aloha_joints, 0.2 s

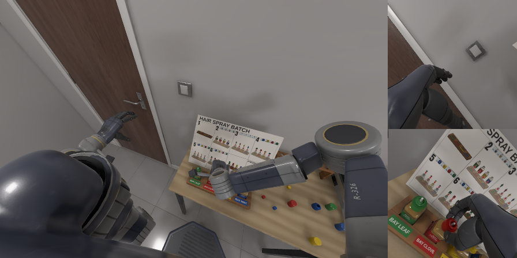R joints -2 88 -128 105 36 -69 123, 380 41 112, 0 1 -100, 99 16 0, 22, tips 14 29 124, 24 66 125, 6 66 124, -10 43 56, -22 42 51. L joints 93 6 -17 114 78 -81 -58, 365 452 293, 71 1 -71, -71 -1 -71, 96, tips 15 12 123, 21 -106 124, 4 -106 125, -13 -107 122, -28 -104 102. Torso joints 730. Base. Camera 106 31 730, 62 26 -74, 39 -92 0
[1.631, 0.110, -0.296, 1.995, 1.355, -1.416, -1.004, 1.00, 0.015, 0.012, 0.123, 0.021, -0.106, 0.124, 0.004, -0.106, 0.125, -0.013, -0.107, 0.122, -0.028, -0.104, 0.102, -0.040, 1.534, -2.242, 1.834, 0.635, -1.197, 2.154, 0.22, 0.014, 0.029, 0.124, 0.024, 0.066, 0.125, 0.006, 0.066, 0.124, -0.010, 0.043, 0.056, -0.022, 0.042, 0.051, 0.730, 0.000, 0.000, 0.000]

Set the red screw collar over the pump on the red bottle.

[1.633, 0.101, -0.296, 1.988, 1.356, -1.415, -1.021, 1.00, 0.015, 0.012, 0.123, 0.021, -0.106, 0.124, 0.004, -0.106, 0.125, -0.013, -0.107, 0.122, -0.028, -0.104, 0.102, -0.157, 1.403, -2.088, 1.672, 0.828, -1.533, 2.389, 0.07, 0.018, 0.048, 0.118, 0.022, 0.055, 0.122, 0.006, 0.058, 0.122, -0.010, 0.043, 0.056, -0.022, 0.042, 0.051, 0.734, 0.000, 0.000, 0.000]
